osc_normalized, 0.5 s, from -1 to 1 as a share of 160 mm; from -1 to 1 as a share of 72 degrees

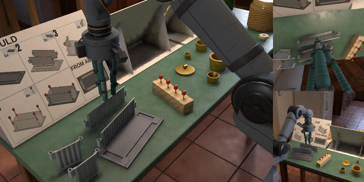R 657 -42 101, 0 0 -100, 59 -81 0, 28. Base. Camera 106 425 614, 55 -60 -58, -75 -66 -2

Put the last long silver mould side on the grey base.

[-0.001, 0.001, -0.173, 0.000, 0.000, 0.000, 0.55, 0.000, 0.000, 0.000]
